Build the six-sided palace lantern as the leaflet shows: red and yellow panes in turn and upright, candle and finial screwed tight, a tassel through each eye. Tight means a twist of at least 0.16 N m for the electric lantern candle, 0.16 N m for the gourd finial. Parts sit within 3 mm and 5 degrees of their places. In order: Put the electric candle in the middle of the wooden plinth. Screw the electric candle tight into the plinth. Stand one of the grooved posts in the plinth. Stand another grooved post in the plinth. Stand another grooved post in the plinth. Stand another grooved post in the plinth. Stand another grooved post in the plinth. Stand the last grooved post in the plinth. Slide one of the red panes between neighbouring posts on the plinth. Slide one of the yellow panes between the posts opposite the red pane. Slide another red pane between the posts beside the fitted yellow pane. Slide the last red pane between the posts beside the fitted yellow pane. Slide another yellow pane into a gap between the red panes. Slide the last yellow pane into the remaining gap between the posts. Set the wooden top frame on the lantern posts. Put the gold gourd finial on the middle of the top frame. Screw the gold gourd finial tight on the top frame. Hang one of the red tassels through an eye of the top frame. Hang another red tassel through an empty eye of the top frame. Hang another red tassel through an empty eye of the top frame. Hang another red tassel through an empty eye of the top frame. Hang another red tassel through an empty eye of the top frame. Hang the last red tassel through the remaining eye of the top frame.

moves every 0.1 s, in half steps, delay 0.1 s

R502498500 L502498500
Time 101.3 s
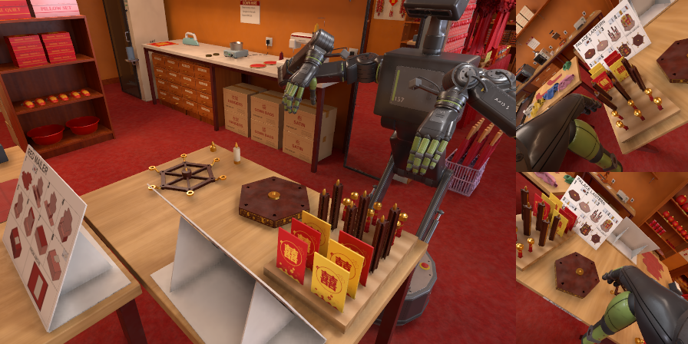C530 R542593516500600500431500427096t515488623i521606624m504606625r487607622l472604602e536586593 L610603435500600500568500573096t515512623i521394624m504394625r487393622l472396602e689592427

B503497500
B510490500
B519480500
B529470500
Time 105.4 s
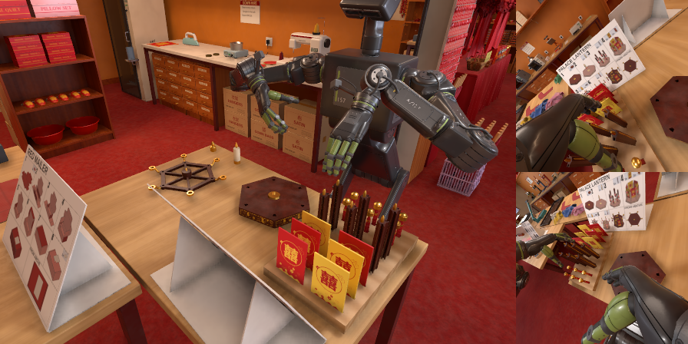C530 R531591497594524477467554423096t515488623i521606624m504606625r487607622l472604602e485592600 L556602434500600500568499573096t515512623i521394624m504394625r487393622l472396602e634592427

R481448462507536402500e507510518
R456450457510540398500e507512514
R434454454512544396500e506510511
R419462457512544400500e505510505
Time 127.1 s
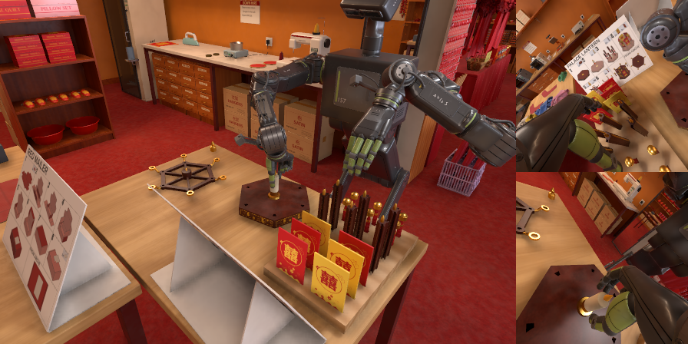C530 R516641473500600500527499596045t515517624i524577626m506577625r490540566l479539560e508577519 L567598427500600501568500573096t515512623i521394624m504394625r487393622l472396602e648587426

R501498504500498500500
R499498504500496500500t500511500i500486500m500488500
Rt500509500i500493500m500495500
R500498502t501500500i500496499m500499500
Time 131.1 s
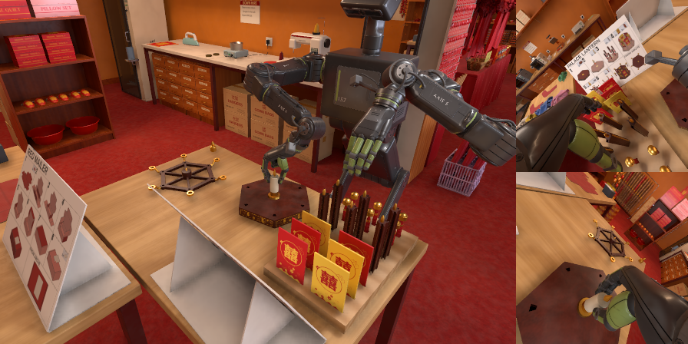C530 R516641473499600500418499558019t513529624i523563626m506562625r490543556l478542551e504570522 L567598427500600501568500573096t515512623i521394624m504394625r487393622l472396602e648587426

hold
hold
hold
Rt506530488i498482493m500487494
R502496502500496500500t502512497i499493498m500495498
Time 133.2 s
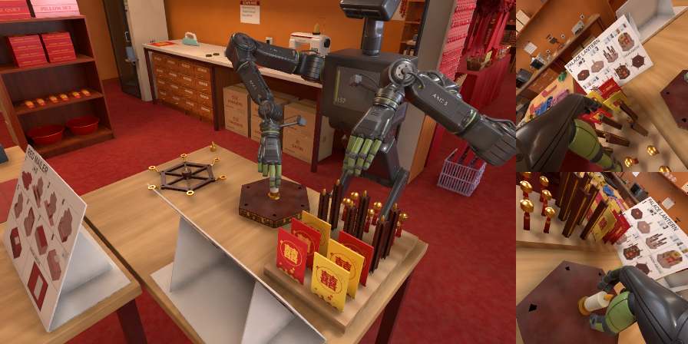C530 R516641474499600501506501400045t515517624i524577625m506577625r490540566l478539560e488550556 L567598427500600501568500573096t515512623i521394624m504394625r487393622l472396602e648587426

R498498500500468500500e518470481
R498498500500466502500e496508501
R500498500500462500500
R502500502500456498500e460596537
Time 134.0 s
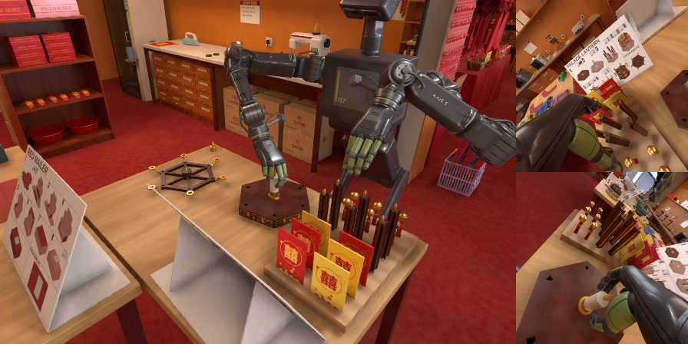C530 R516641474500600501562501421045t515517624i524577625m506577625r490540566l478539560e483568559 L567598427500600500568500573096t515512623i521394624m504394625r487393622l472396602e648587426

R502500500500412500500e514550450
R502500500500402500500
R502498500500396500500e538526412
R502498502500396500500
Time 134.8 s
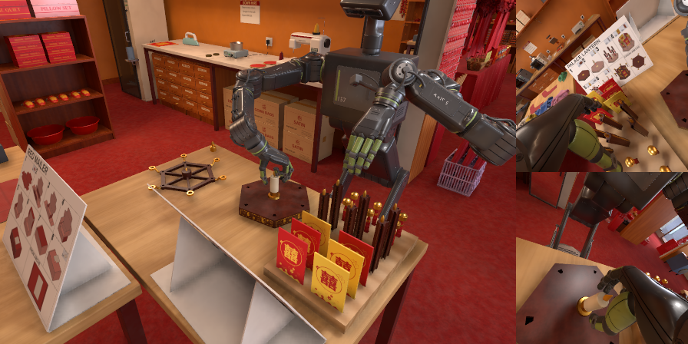C530 R516641473502600500586499551045t515517624i524577625m506577625r490540566l478539560e499579528 L567598427500600500568500573096t515512623i521394624m504394625r487393622l472396602e648586426

R499498504501400504500
R497496504501414504500
R497498504499436504500
R497498504499466504500
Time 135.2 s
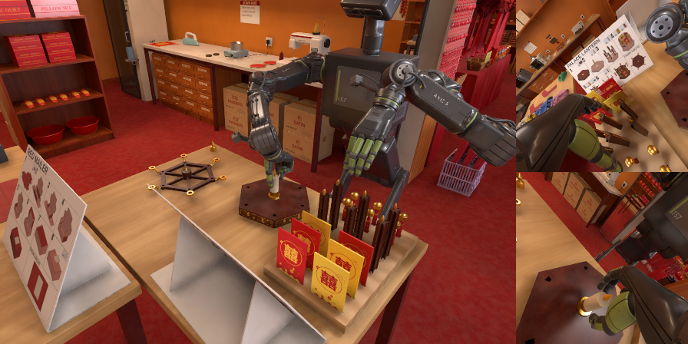C530 R516641473501600501536499593045t515517624i524577625m506577625r490540566l478539560e507577520 L567598427500600501568500573096t515512623i521394624m504394625r487393622l472396602e648586426

hold
hold
hold
R502498502500498500500t500508500i500493500m500492500
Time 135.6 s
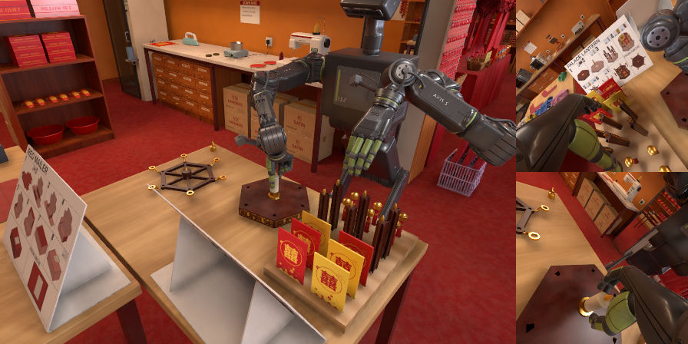C530 R516641473500600501527499596045t515517624i524577625m506577625r490540566l478539560e508576519 L567598427500600501568500573096t515512623i521394624m504394625r487393622l472396602e648586426

R502498502500496500500t500512500i500489500m500488500
Rt500511500i500489500m500488500
Rt500510500i500489500m500489500
Rt500508500i500496500m500495500
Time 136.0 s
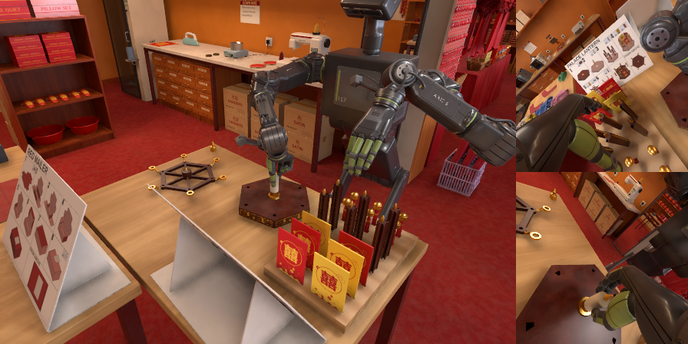C530 R516641473500600501525499597022t515528625i524566625m506564626r490540566l478539560e508576519 L567598427500600501568500573096t515512623i521394624m504394625r487393622l472396602e648586426

R500498502498504500500t501505498m500497498
R500500502498524500500t502520493i498492497m500491495r500500498l501501498
R500500502500548500500t504533485i497484494m499484491r500500497e490506510
R500498502500572500500t504535484i497482493m499482492l501500497
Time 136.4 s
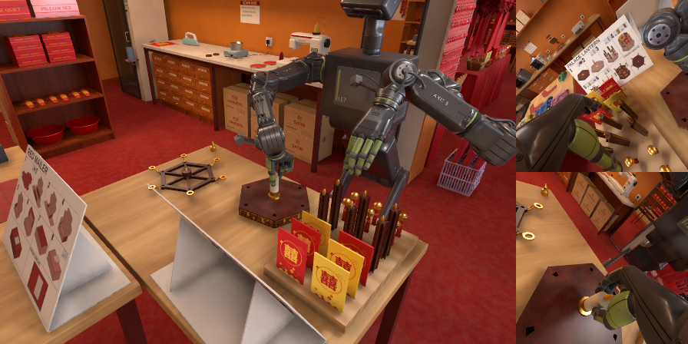C530 R516641473500600500542499591019t515530624i523565625m506563625r490540564l479540558e506577520 L567598427500600501568500573096t515512623i521394624m504394625r487393622l472396602e648587426

R500496502500590500500t505536484i497480493m499481492r500500497l500500497
R499496504498596500500r500500497e449506553
R499498504498598500500r500500497l500500498
R499498504498598500500t504536483r500500497l501501498e443500572
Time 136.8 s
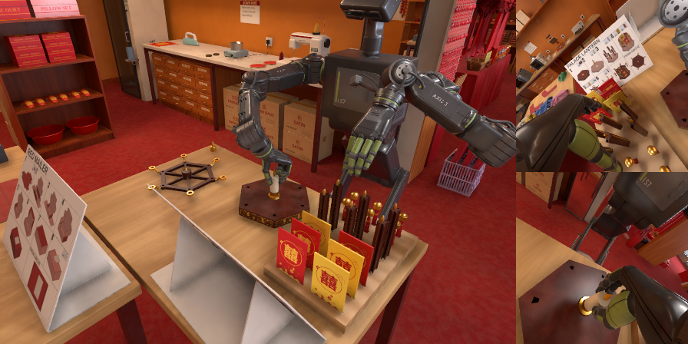C530 R516641473499600500590500544018t515530624i523565625m503561625r490540561l479540555e496579531 L567598427500600501568499573096t515512623i521394624m504394625r487393622l472396602e647588426

R500498502498598500500
R500498502498598500500m502484492r500501497l500501498e453490582
R500498502498598500500
R500498502498598498500e466474579 Le500496500
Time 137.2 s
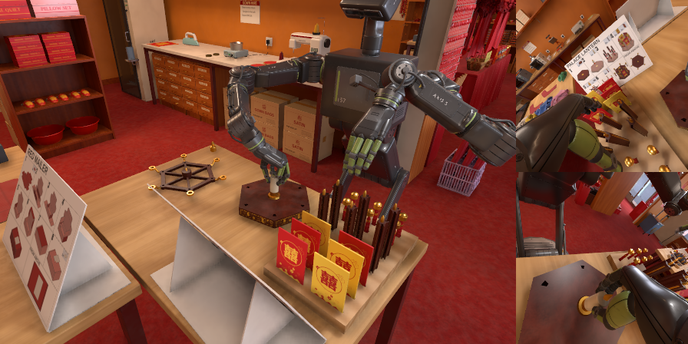C530 R516641473499600500596501473018t516530624i523565625m505562625r490541558l479541553e486576548 L567598427500600500568500573096t515512623i521394624m504394625r487393622l472396602e648586426

R501498504498596500500t503536483r499501499l500501498
R501498504498586500500
R502498502500574498500e497444526
R502498500500568500500r500501499
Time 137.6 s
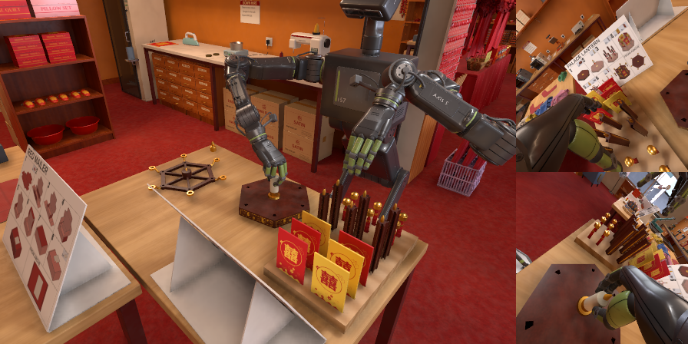C530 R516641473500600500567500425018t515530624i523565625m505562625r490542557l478542551e483571559 L567598427500600501568500573096t515512623i521394624m504394625r487393622l472396602e648586426

R502498500500556500500
R502498500500544500500e523426478
R502498500500538500500e526434473
R502498500500538500500e518460481
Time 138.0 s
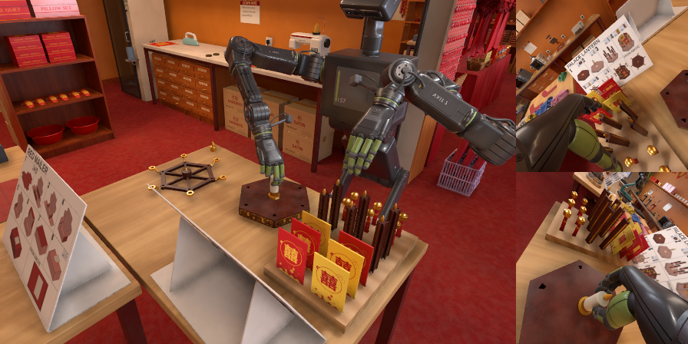C530 R516642474500600500530500405018t514530624i523565625m505562625r490542556l478542551e487552557 L567598427500600500568500573096t515512623i521394624m504394625r487393622l472396602e648586426

R504500503502540500500e498508500
R504500503502554500500e478560516
R502500502500570500500e475582515
R500500502500584500500
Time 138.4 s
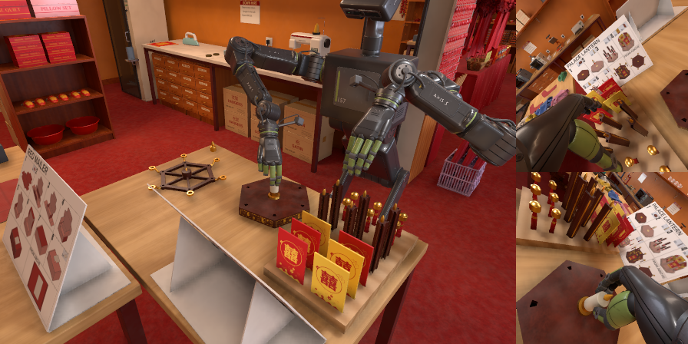C530 R516641474500600500492500400018t513530624i523565625m505563625r490542556l478542551e484560559 L567598427500600501568499573096t515512623i521394624m504394625r487393622l472396602e648586426

R500500500500594500500
R502500500500598500500e519522436
R500500500500598500500
R500500500502600500500e537514418
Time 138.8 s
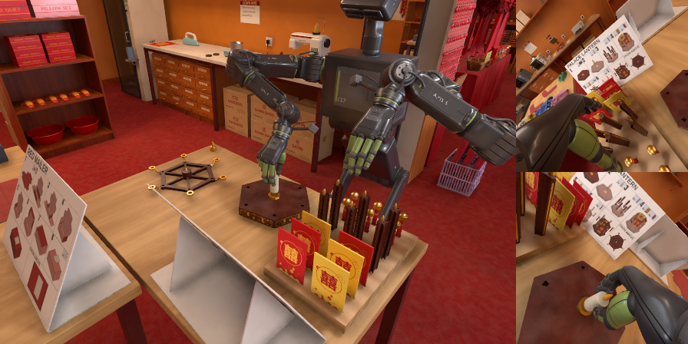C530 R516641474500600500437500423018t513530624i523565625m505563625r490542556l478542551e485565552 L567598427500600500568500573096t515512623i521394624m504394625r487393622l472396602e648586426

R500500500502600500500
R500500500502600500500e549512420
R500498502502600500500
R500498502502602500500t508536483m500482491r500501500
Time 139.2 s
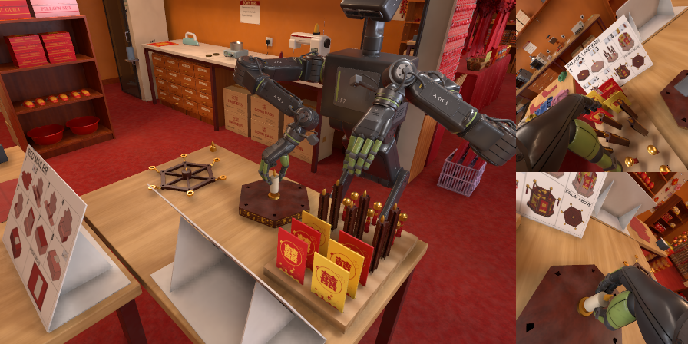C530 R516641474500600500400500493018t512530624i523564625m506563625r490542556l478542551e496569532 L567598427500600501568500573096t515512623i521394624m504394625r487393622l472396602e648587426

R500500502500600500500e541528449
R500498502500590500500e539506457
R500498502502576498500e536492464
R500498500502552498500t510536483e527486475
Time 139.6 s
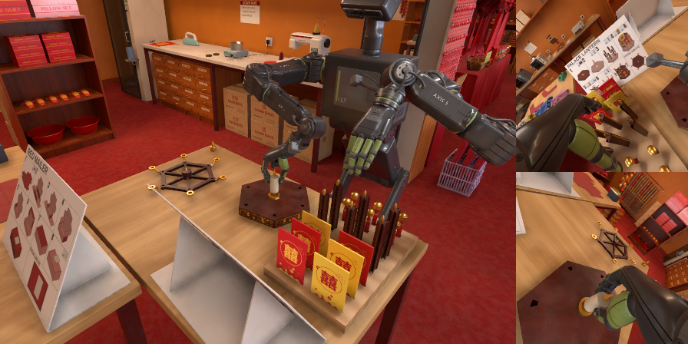C530 R516641474500600500416500554018t511530624i523564625m507563625r490543556l478542551e504571523 L567598427500600501568500573096t515512623i521394624m504394625r487393622l472396602e648586426

R500498502500526500500
hold
hold
R498498502500500498500
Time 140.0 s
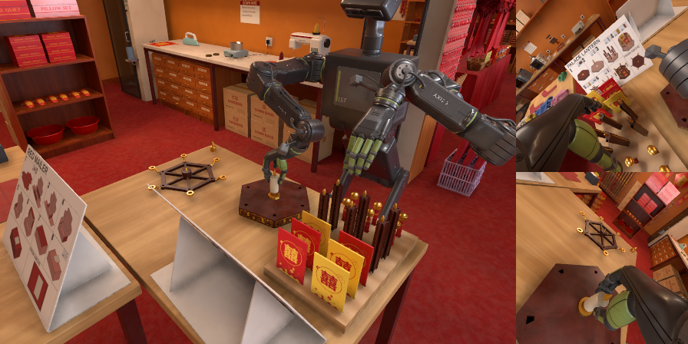C530 R516641474499600500423499563018t512530624i523564625m507563625r490543556l478542551e505570522 L567598427500600501568500573096t515512623i521394624m504394625r487393622l472396602e648586426

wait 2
Rt505519494i499490497m499490496
R498496502500496498500t499500500i500499500m500499500
R498498502500474498500t500498500i500502500m500502500
R500500502500446500500t500497500i499504500m501505500
R500500502502422500500t502491500i500511500m501511500r500499502l500499501e478470526
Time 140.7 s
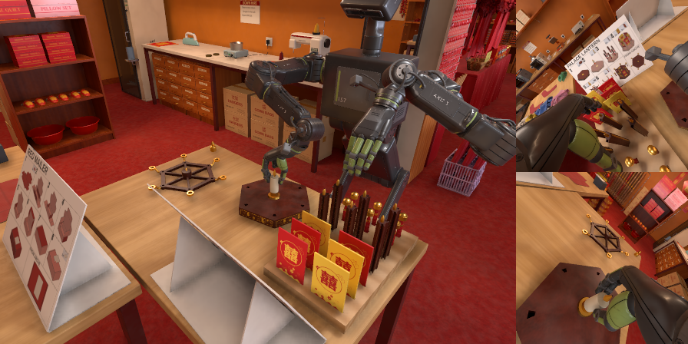C530 R516642473500600500412500547024t512527624i523566625m506566626r490543556l478542551e503568524 L567598427500600501568499573096t515512623i521394624m504394625r487393622l472396602e648586426

R499498504502406500500t503487500i500512500m500514499r500500504l501497503
R499496504500400500500t502491500i500507500m500510500r500499504l501498505
R501496504500398500500t501496500m500503500r500497504e460470557
R499498504500398500500t501500500m500499500r500498504l500500502
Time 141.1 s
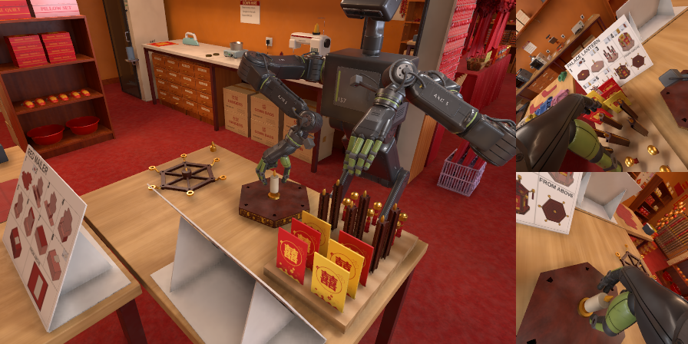C530 R516641473500600500403500477046t514516624i523577626m507578625r490541561l479539555e496561533 L567598427500600501568500573096t515512623i521394624m504394625r487393622l472396602e648586426

R500498502500398500500t501501500r500499505l500500503e457480573
R500498502500398500500
R500496502500398500500l500500503e464486578
R498498502500398500500
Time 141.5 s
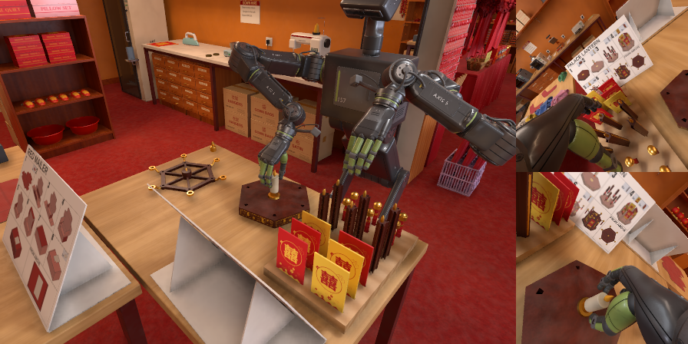C530 R516642473499600501446500416045t515517624i523577626m507577625r490540566l479539558e488557549 L567598427500600501568500573096t515512623i521394624m504394625r487393622l472396602e648586426

R498498502500404500500e486476552
R498498502498428498500
R498496500498456498500
R498498500500468498500
